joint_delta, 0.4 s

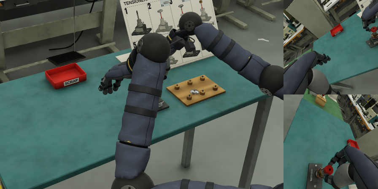R joints 81 0 -35 46 55 -85 -22, 701 0 113, -1 0 -100, 60 80 -1, 11, tips 16 29 124, 16 64 125, 6 45 63, -10 43 56, -22 42 51. L joints 81 37 -34 100 55 -115 37, 562 241 229, 0 0 -100, -100 0 0, 96, tips 15 12 123, 21 -106 124, 4 -106 125, -13 -107 122, -28 -104 102. Torso joints 549. Base. Camera -95 804 852, 60 -56 -58, -67 -74 3

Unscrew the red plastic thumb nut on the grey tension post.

R501500500498500500499504t500497500i500503500m500500500r500500500l500500500
